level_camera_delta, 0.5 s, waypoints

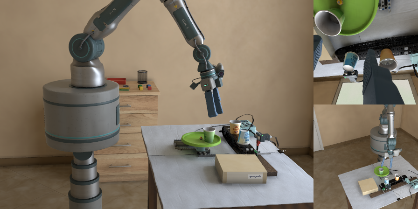R 261 426 1516, 30 95 -13, 40 0 91, 70. Camera 592, 0 25 97, 100 -1 0

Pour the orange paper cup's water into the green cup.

R556502567500464497500
